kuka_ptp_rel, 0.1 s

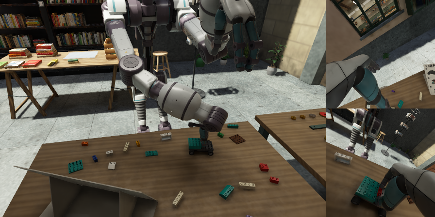R joints 70 0 -86 45 102 -89 -115, 625 138 56, 0 0 -100, -93 37 0, 14, tips 21 33 153, 23 80 154, 9 54 87. L joints 77 3 -23 75 15 -105 22, 858 43 574, 0 0 -100, -100 0 0, 119, tips 21 14 152, 30 -130 154, 6 -130 154. Torso joints 568. Base. Camera 1313 -267 723, -83 23 -52, 27 96 -1

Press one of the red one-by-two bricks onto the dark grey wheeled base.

R: PTP_REL {A1 0.13, A2 0.33, A3 0.11, A4 0.69, A5 0.03, A6 -0.10, A7 0.40}
R: GRIP(0.0)
R: SET_thumb({thumb_x -0.9, thumb_y -6.8, thumb_z 1.1})
R: SET_index({index_x -0.9, index_y 5.0, index_z 1.1})
